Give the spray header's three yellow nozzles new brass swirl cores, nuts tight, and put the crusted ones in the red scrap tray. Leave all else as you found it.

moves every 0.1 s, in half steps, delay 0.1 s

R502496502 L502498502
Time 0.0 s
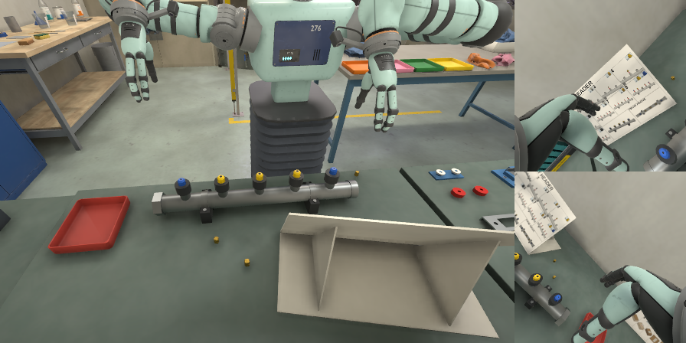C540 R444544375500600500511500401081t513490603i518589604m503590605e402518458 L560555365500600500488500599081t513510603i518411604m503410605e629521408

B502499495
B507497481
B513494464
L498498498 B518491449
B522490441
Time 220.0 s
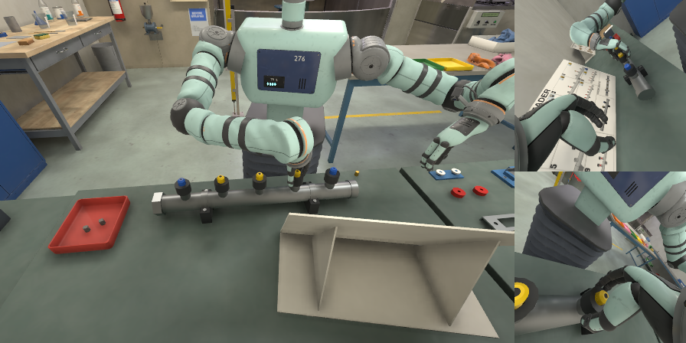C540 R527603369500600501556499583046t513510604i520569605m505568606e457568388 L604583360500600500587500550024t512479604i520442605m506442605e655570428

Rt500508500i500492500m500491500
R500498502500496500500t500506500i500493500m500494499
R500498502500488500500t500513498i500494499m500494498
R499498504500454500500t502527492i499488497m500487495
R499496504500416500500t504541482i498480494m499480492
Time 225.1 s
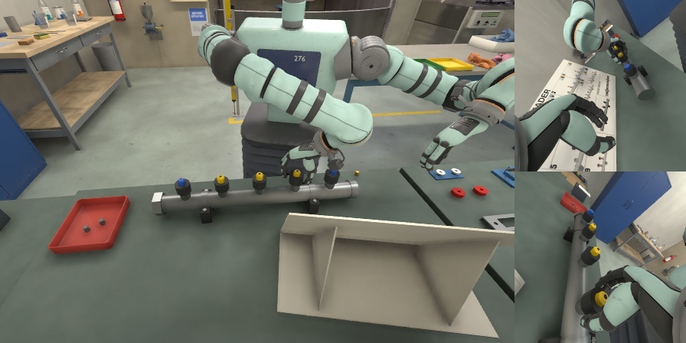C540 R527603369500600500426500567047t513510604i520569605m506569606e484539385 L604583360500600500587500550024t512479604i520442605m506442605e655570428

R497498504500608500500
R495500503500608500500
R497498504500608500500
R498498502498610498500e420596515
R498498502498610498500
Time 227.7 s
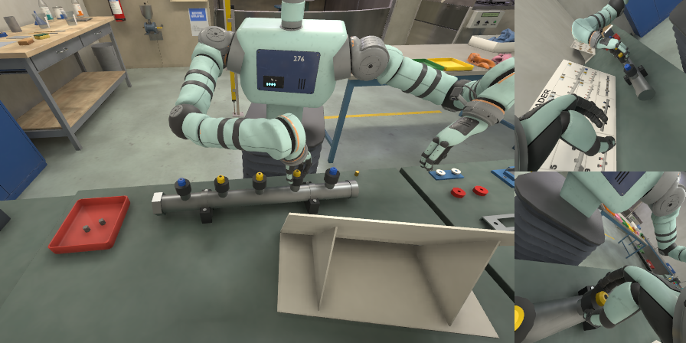C540 R527603369500600500553500585029t514519604i520561605m504561604e460565386 L604583360500600500587500550024t512479604i520442605m506442605e655570428

R499496504500390500500
R499496506500390502500m499477490
R497496506498390502500t504541479i496479493m499479491e585426502
R497496504498390500500t504538482i496482494m499481492
R497496504500390500500t504535485i496484495m499483493
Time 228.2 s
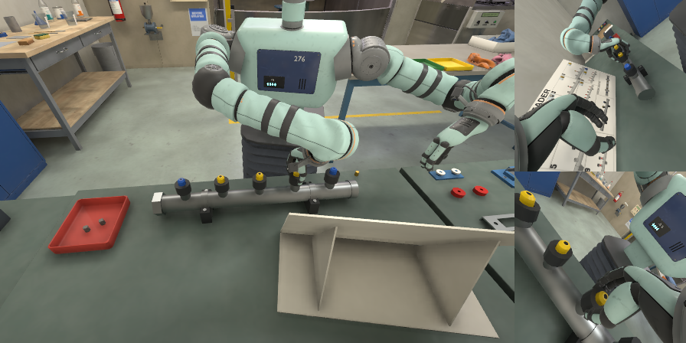C540 R527603369500600500454500589029t512519604i522560605m506561605e481542385 L604583360500600500587500550024t512479604i520442605m506442605e655570428

R497496504500390502500t504532487i496485496m499484494
R497496504498390502500t503531488i497486496m499485495
R497496504498388502500t503530489e513458508
R497496504500390502500
R497496504500390500500
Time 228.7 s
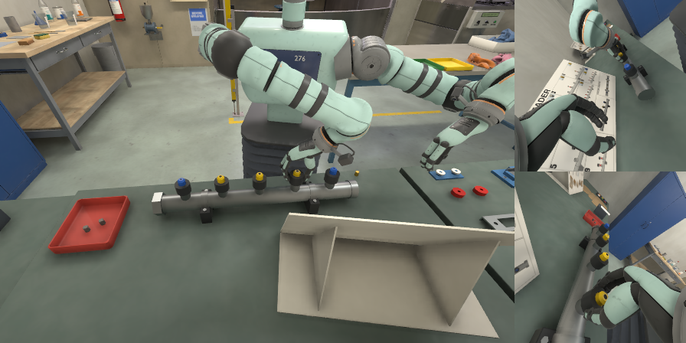C540 R528603369500600500400500504029t513519604i521561605m505561605e487529387 L604583360500600500587500550024t512479604i520442605m506442605e655570428

R495496503500390500500
R498496502500390500500
R498496502500392500500e450474498
R498496502500392500500
R498496502500392500500t501532488i497485496
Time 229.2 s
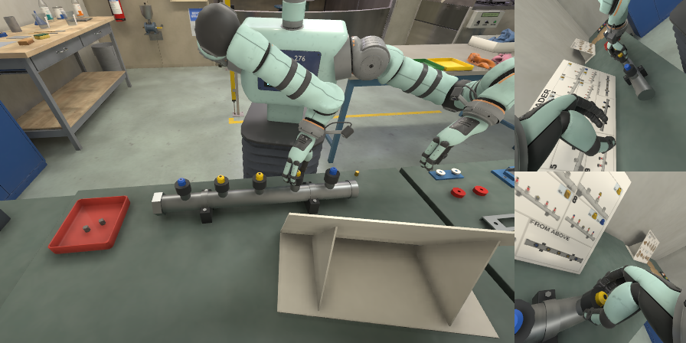C540 R527603369500600500446500416029t514518604i521560605m505560605e475519387 L604583360500600500587500550024t512479604i520442605m506442605e655570428

R498496502500390498500
R498496502500390498500
R498496502500392498500
R498496502502392498500
R498496502500398498500
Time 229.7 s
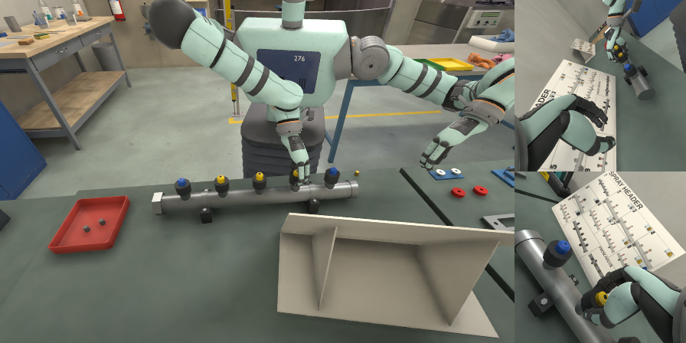C540 R527603369499600500545500411029t513519604i520561605m505561605e452518389 L604583360500600500587500550024t512479604i520442605m506442605e655570428

R498496502498436498500
R498496502500478498500
hold
Rt500526492i498487497m500488496
Rt500518495i499491498m501492497
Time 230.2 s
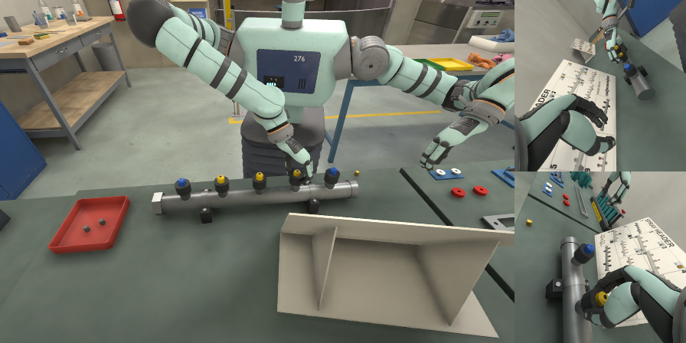C540 R527603369500600500576500435030t513519604i520561605m505561605e448517390 L604583360500600500587500550024t512479604i520442605m506442605e655570428

R498496502500502500500t500506499i500497499m500497499
R498496502500504500500t501500500i500501500m500501500
Rt500499500
R500496502500510500500t500499500i499502500m500501500
R500498502500546500500t500498500i500502500m500502500
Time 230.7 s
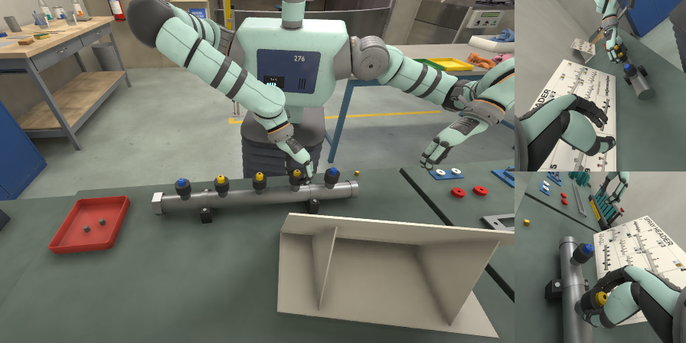C540 R527602369500600500573500432034t513516605i521563605m505563605e448517390 L604583360500600500587500550024t512479604i520442605m506442605e655570428

R499498504500582500500t500494499i500505500m500506500
R499498504500600500500t500491499i500507500m500508500
R500498502498608500500t500494500i499505500m500505500
R500496502498610502500t500498500i499501500m501501500
R500496502498610502500
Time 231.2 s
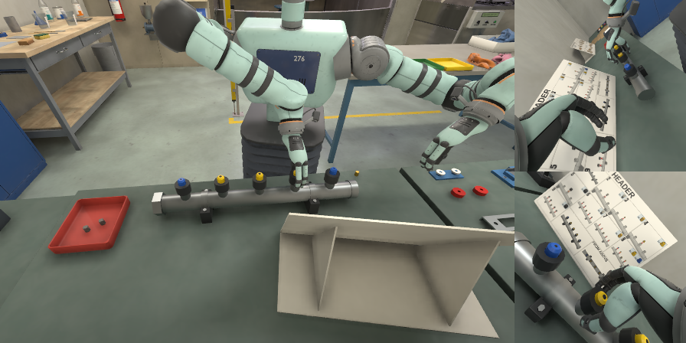C540 R527603369500600501491501400048t513509604i520569605m505570605e466518387 L604583360500600500587500550024t512479604i520442605m506442605e655570428

R499498504498610502500i500499500
R499498504500610500500
R497496504500608500500
R497498504500608502500e549538500
R499498504500608502500
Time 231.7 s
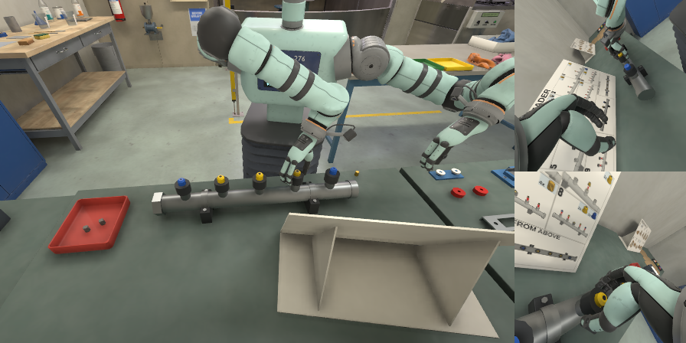C540 R527602369500600500410500457046t513509604i520569605m506569605e484524387 L604583360500600500587500550024t512479604i520442605m506442605e655570428

R500498502500608500500
R498498502498608500500
R497498504498606500500
R497498504500606500500e485554491
R498498502500608498500
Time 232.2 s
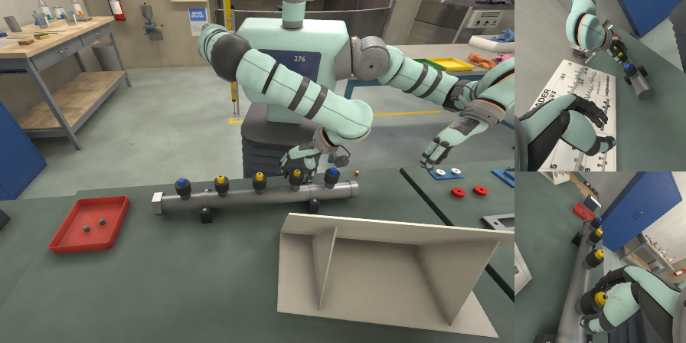C540 R527602369500600500417500556046t513509604i520569605m506569605e486536386 L604583360500600500587500550024t512479604i520442605m506442605e655570428

R498498502500606498500
R497498504500606500500
R497498504500608500500
R498498502500608498500e422588503
R498498502500608498500
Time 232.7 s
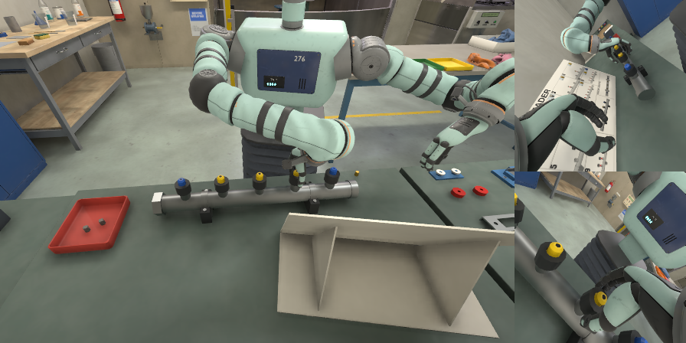C540 R528602369500600500505500600046t513509604i520569605m506569605e469555384 L604583360500600500587500550024t512479604i520442605m506442605e655570428

R497498504498600500500
R498498502498562500500
R500496502500522498500
hold
R500498502
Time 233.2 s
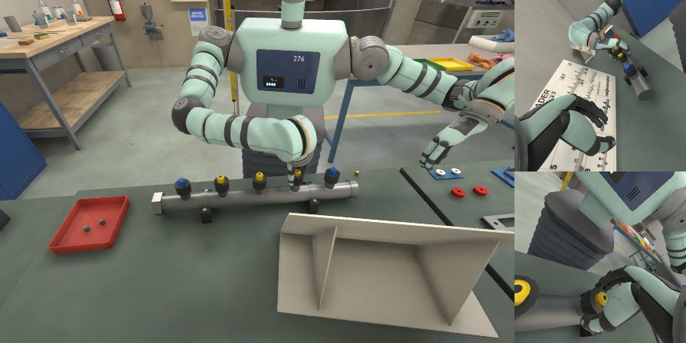C540 R527602369500600500551500586046t513509604i520569605m506569605e459568387 L604583360500600500587500550024t512479604i520442605m506442605e655570428

hold
hold
Rt500506500i500494500m500494500
R499496504500498500500t500512500i500489500m500489500
R499496504500496500500t500506500i500497500m500497499
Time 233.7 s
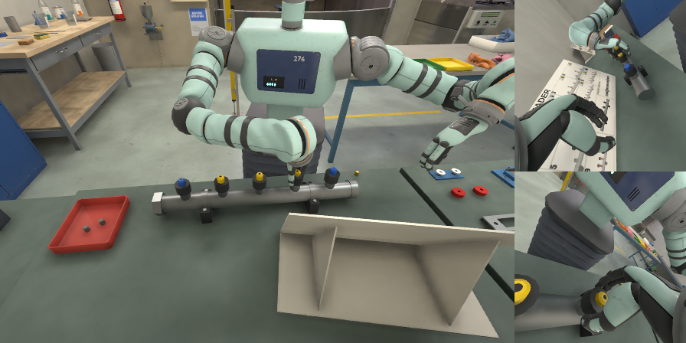C540 R527602369500600500551500586037t513514604i520564605m506564606e459567387 L604583360500600500587500550024t512479604i520442605m506442605e655570428

R500498502500488500500t501521496i499491498m499491497
R498498502498454500500t503535486i498484495m499484493
R497498504498418500500t505544478i498477493m499478491
R499496504500398502500i498478493
R501496504500392502500t505543478i498477493m499477491
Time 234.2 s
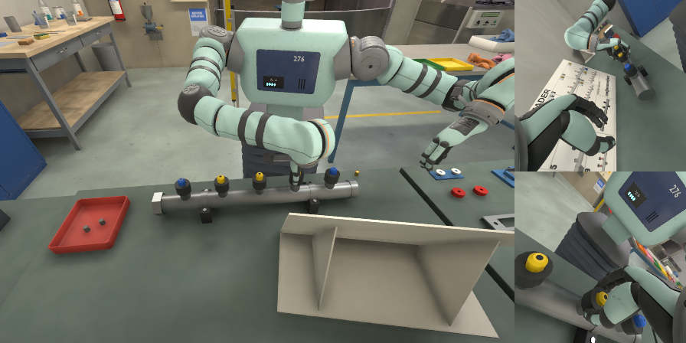C540 R527603369500600500499500600029t514519604i520560605m505561604e470553384 L604583360500600500587500550024t512479604i520442605m506442605e655570428

R499496504500392500500t504543477i497477492e581428503
R497496504500392500500m499478491
R497496504498390502500t502540480i497479493m501480492
R499496504498390502500t501537483i497481494m501482493
R497496504500390502500t501535485i498483495m501483494
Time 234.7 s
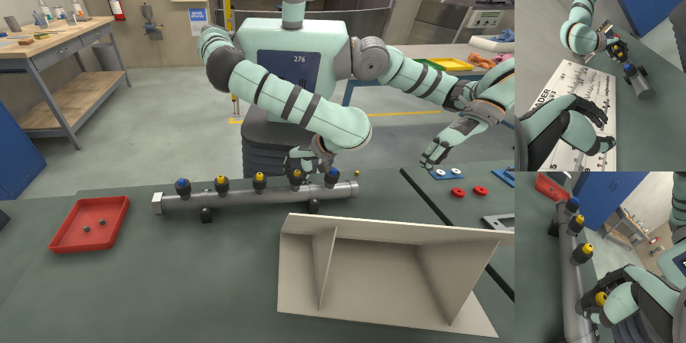C540 R527603369500600500414500551029t514519604i520560605m505561605e486535386 L604583360500600500587500550024t512479604i520442605m506442605e655570428

R497496504500390502500t500532487i498484495m500484494e513460508
R497496504500392500500t500531488
R497496504500392500500i498485496m500485495
R497496504500392500500t500530489i498486496
R497496504500392500500t500529489m500486495
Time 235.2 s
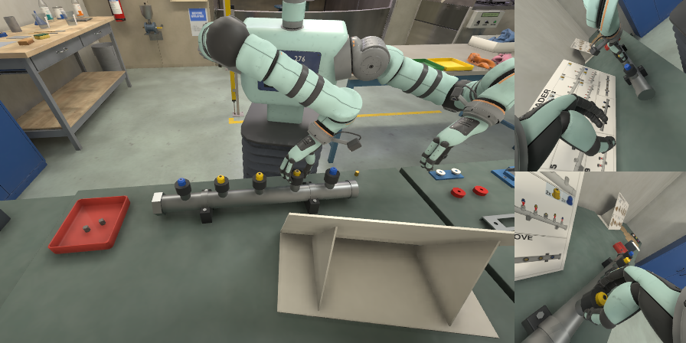C540 R528602369500600500412500452029t513518604i521560605m505561605e484524387 L604583360500600500587500550024t512479604i520442605m506442605e655570428

R495496503500392500500e450476498
R495496503500392500500t500528490i498487497
R497498504500392498500t501530489i498486496
R498498502500392498500t501532488i498485496m499485494
R498496502500390500500m499484494
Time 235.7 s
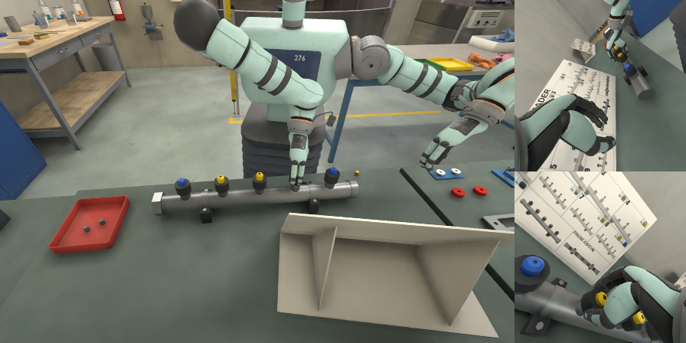C540 R528602369500600500496500400029t513518604i521560605m505561605e466517387 L604583360500600500587500550024t512479604i520442605m506442605e655570428

R496496501500390500500t502533487
R496498501502392498500i497484496
R498498502502400498500
R498494502501438496500
R498492502501478496500
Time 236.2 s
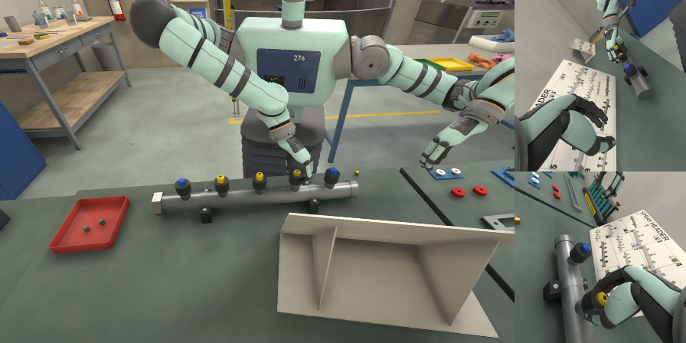C540 R527602370499600500575500434029t512519604i520560605m505561605e448517390 L604583360500600500587500550024t512479604i520442605m506442605e655570428

R498492500t503531488i498485495
hold
R498496502
hold
R498496502500502500500t503530489i498486496m500486495
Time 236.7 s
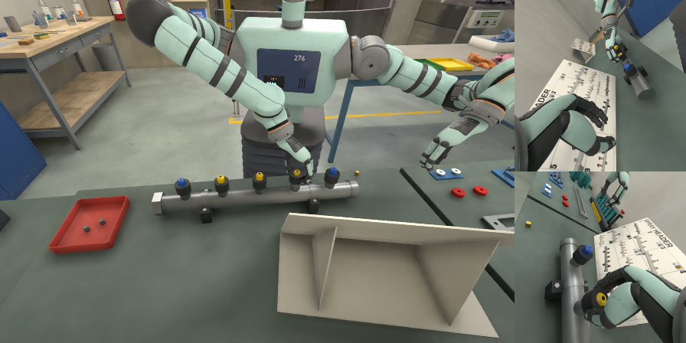C540 R527602369500600500576500435029t512519604i520560605m505561605e447517390 L604583360500600500587500550024t512479604i520442605m506442605e655570428

R498486502500508500500t502524492i498489497m500489496
R500472502500514500500t501520494i499491498m501491497
R499464504500516500500t501516496i499493499m501492498
R498460502500516500500t501514497i499493499m501493498
R489440490498516500500t501512498i499494499m500494499
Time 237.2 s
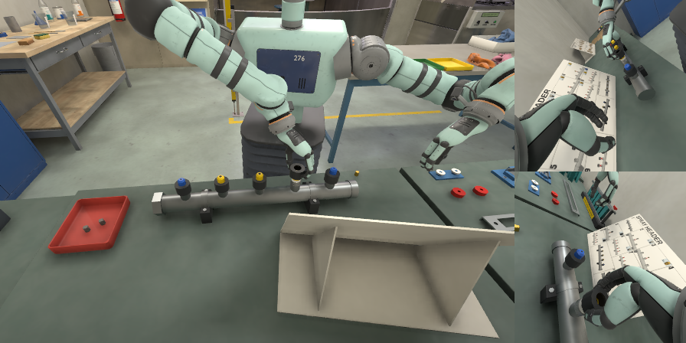C540 R527595369500600500568500426031t512518604i520561605m506562605e448512392 L604583360500600500587500550024t512479604i520442605m506442605e655570428

R478426474500516500500t501511498
R462446447500516500500i499495499
R448474424500516500500t502511498
R438490412500518500500t502510498i499496499
R436496410498518500500
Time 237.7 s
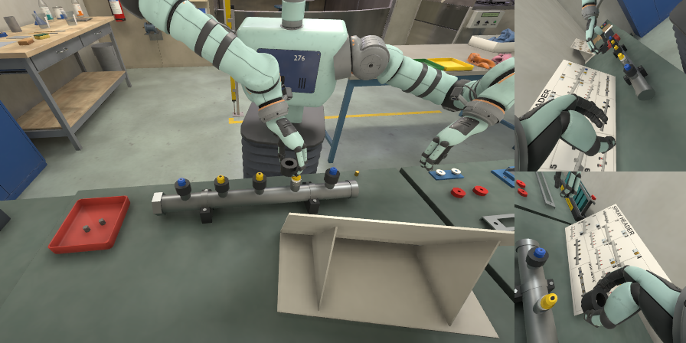C540 R516584353500600501555500417031t512518604i520561605m506562606e442506397 L604583360500600500587500550024t512479604i520442605m506442605e655570428

R438502410498516500500
R440508413500516502500m500495498
R443524419498516502500t500509498
R447546426498518500500
R457570440498518500500m500495499
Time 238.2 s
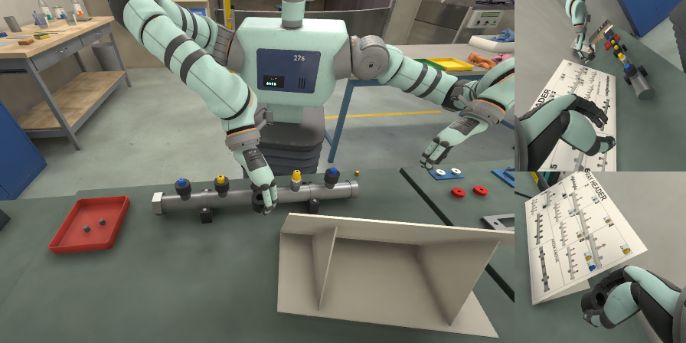C540 R500590329500600501541501409031t512517604i520561605m506562605e439515394 L604583360500600500587500550024t512479604i520442605m506442605e655570428

R470590459498516502500
R483600479498516500500
R493604493498516500500
R498598502498518500500
R501584504498518500500
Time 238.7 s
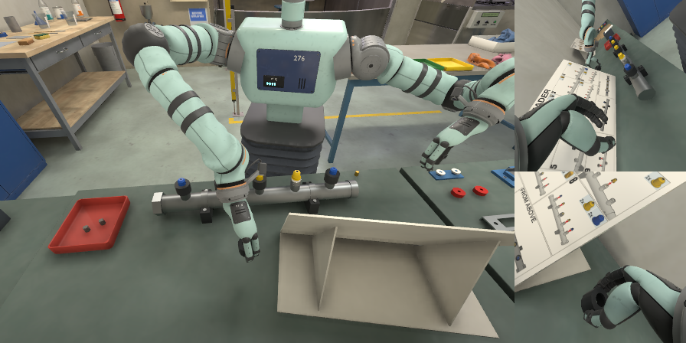C540 R496617323500600501526501404031t512517604i520561605m506562605e443533388 L604583360500600500587500550024t512479604i520442605m506442605e655570428

R501560504498516500500
R501536504498514500500
R501516504498510500500
hold
Rt502509498
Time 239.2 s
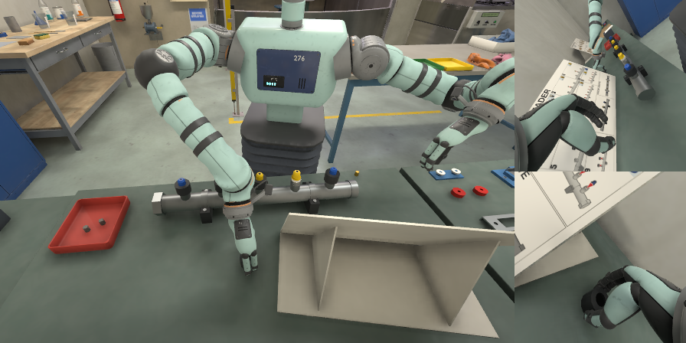C540 R496626323500600500516500401031t512517604i520561605m506562605e445540386 L604583360500600500587500550024t512479604i520442605m506442605e655570428

hold
Rt501507499i499497499m500496499
Rt500502500i500499500m500499500
R497498504500498500500t499500500i500501500m500501500
Rt499499500m500502500
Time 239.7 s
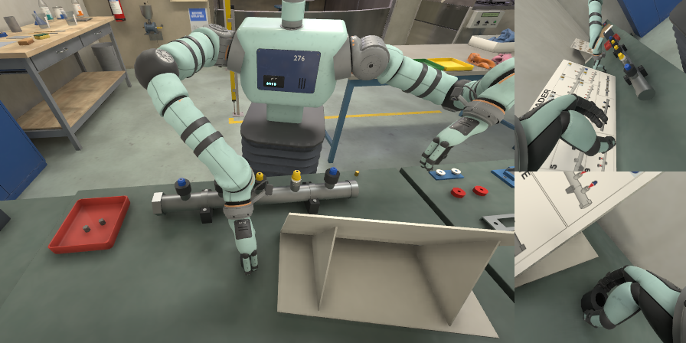C540 R496626323500600500516500401033t513516604i520562605m506562605e445540386 L604583360500600500587500550024t512479604i520442605m506442605e655570428

Rt499498500i500502500m500502500
Rt500497500i500503500m500503500
R500496502500498500500t500495500i500505500m500505500
R500496502m500504500
R500494502i500503500
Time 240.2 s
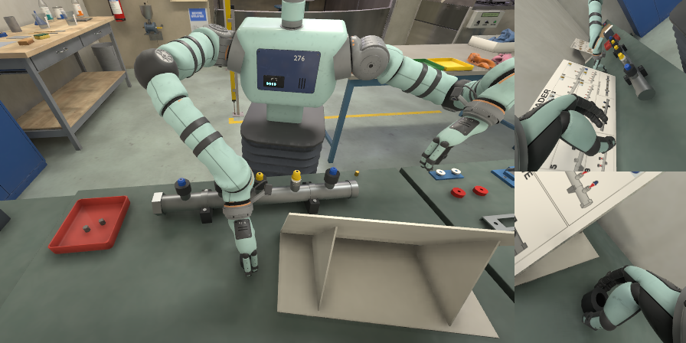C540 R496626323500600500518500402042t512512604i520566605m506568605e445540386 L604583360500600500587500550024t512479604i520442605m506442605e655570428

R500486502500502500500
R497472504i500501500
R497446504500502500500
R499422504
R499406504
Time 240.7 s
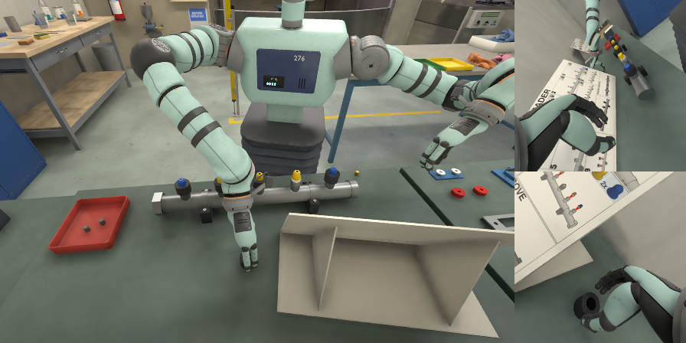C540 R496616323500600500516500401045t512511604i520568605m506568605e444532388 L604583360500600500587500550024t512479604i520442605m506442605e655570428

R503398507
R509398518
R517402531
R530416550
R542434566
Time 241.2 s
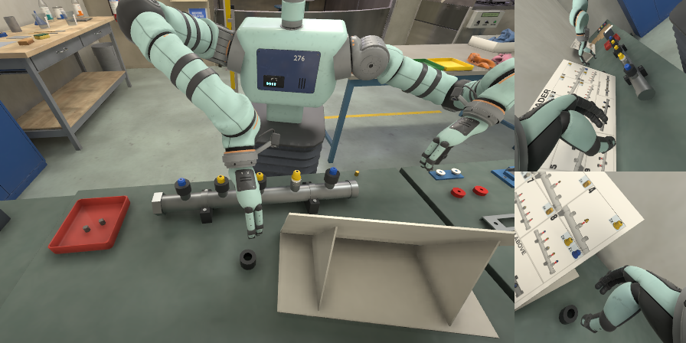C540 R501590329500600500516500401045t512511604i520568605m506568605e443513393 L604583360500600500587500550024t512479604i520442605m506442605e655570428

R550456579
R554476586
R556490589
R556496589
R556498589
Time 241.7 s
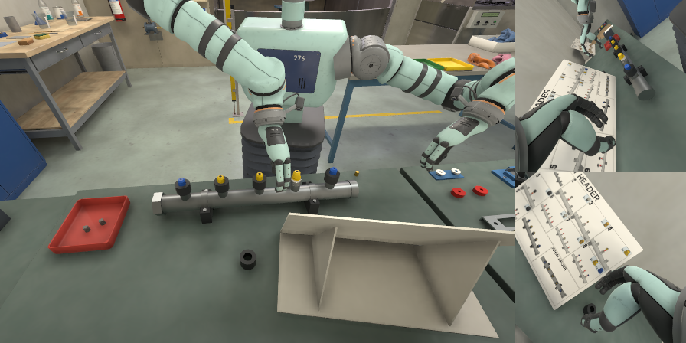C540 R515584352500600500516500401045t512511604i520568605m506568605e449504396 L604583360500600500587500550024t512479604i520442605m506442605e655570428

R554502586
R548524577
R538546563
R522554538
R506552515
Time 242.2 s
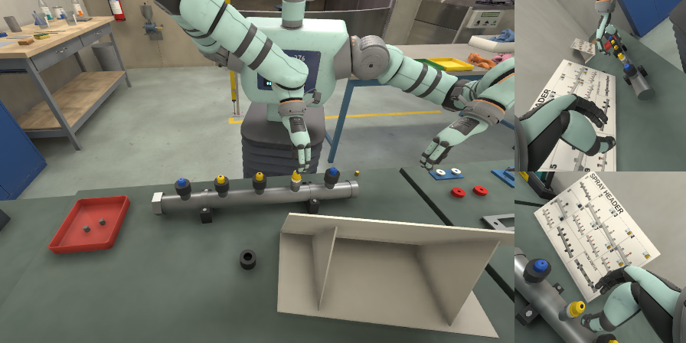C540 R527593369500600500516500401045t512511604i520568605m506568605e462505393 L604583360500600500587500550024t512479604i520442605m506442605e655570428

R497540504
R498526502
R498512502
hold
hold
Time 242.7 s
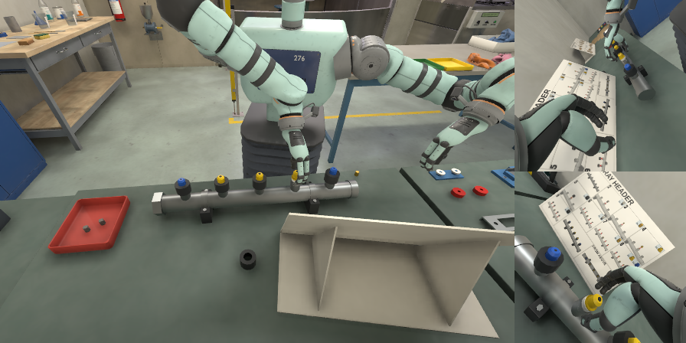C540 R527599369500600500516500401045t512511604i520568605m506568605e464510390 L604583360500600500587500550024t512479604i520442605m506442605e655570428

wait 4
R500496502
hold
hold
R498498502
hold
Rt500506500i500494500m499494500
Rt500511500i500489500m499488500
Rt500512500i500488500m500488500
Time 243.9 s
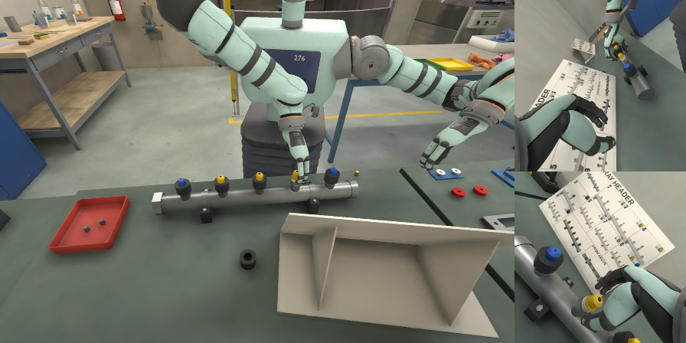C540 R527599369500600500516500401036t512515604i520563605m505564606e464510390 L604583360500600500587500550024t512479604i520442605m506442605e655570428

Rt500511500i500488500m500487500
R500496502500498500500t500510500m500494500
Rt500506500i500495500m500494500
Rt500503500i500496500m500496500
Rt501501499i499498499m500496498
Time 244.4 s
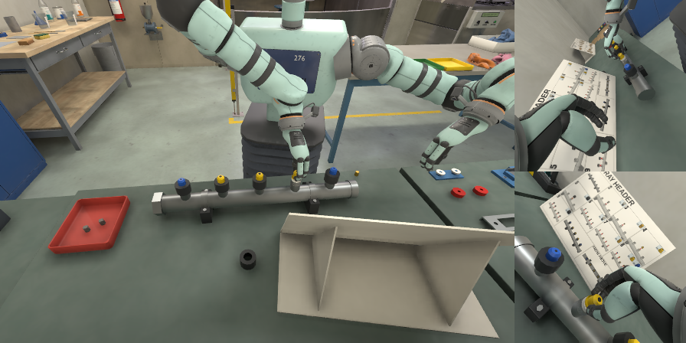C540 R527599369500600500517500401014t512525605i520552606m505552606e464510390 L604583360500600500587500550024t512479604i520442605m506442605e655570428

R497498504500498500500t501505498i499497499m500495498
Rt501509497i499497498m500495497
R498496502t500508498i500498499m500498499
R498496502498498500500t500506498i500497499m500497499
Ri500497500
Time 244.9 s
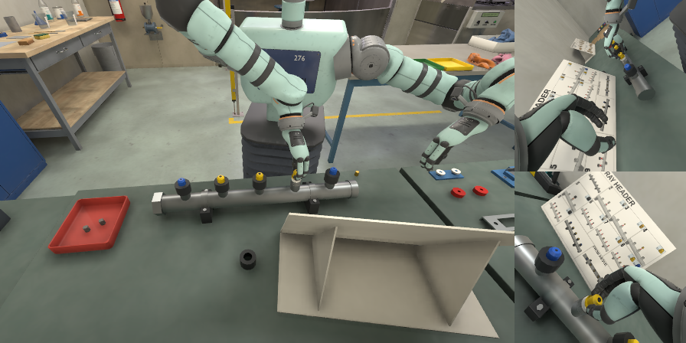C540 R527599369500600500518500402013t513526604i520551605m506551605e463510391 L604583360500600500587500550024t512479604i520442605m506442605e655570428

hold
Rt500506499
R500496502500498500500
hold
hold
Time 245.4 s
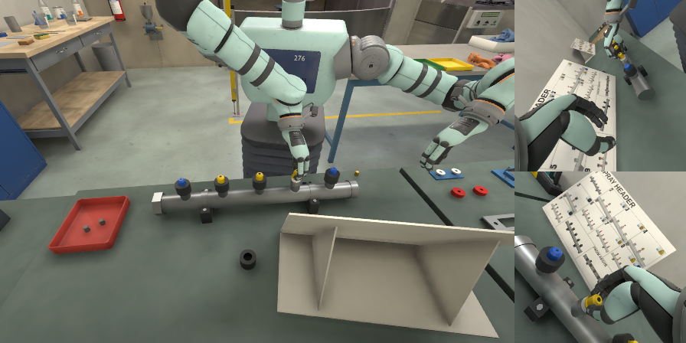C540 R527599369500600500520500402013t513526604i520551605m506551605e463510391 L604583360500600500587500550024t512479604i520442605m506442605e655570428

R497492504500502500500
R497482504500506500500
R498464502500506500500
R496440499
R480434485
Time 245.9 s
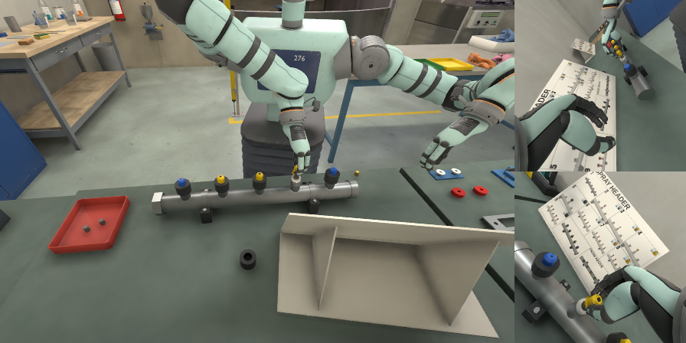C540 R527592369500600500516500401013t513526604i520551605m506551605e462505393 L604583360500600500587500550024t512479604i520442605m506442605e655570428

R456446460
R437464441
R428482433
R425494429500502500500t500508498i499496499m499496499
R425498429m499495498
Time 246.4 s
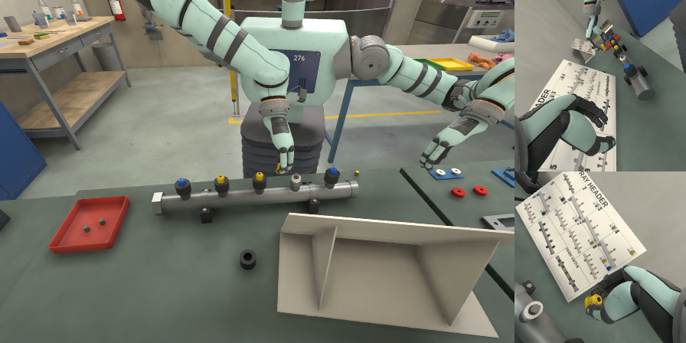C540 R511584353500600501516501401013t513526604i520551605m506551605e445503398 L604583360500600500587500550024t512479604i520442605m506442605e655570428

R426498431t500509497
R426496431
R424502431
R425508429
R430524433
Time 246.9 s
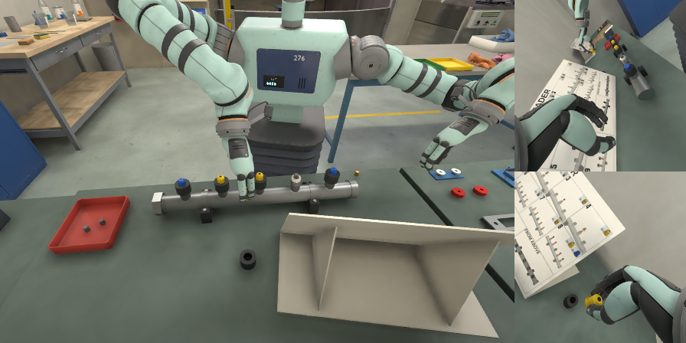C540 R491585333500600501516501401012t513526604i520551606m505550605e435509399 L604583360500600500587500550024t512479604i520442605m506442605e655570428

R437544441
R449564453
R465582468
R479594482
R491600494
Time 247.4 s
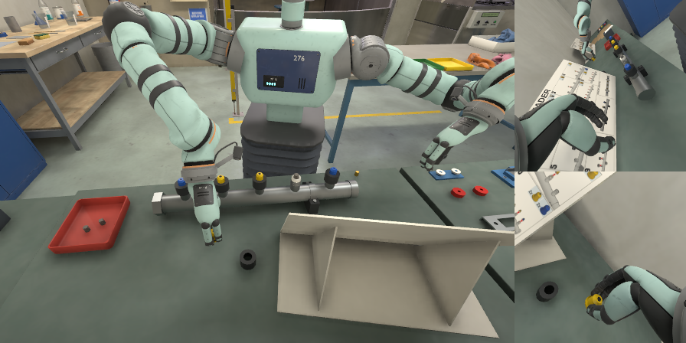C540 R479605321500600501516501401012t513526604i520551606m505550605e433524394 L604583360500600500587500550024t512479604i520442605m506442605e655570428

R498596502
R501584504
R501564504
R499542504
R499522504t500506498i499496498m500497499
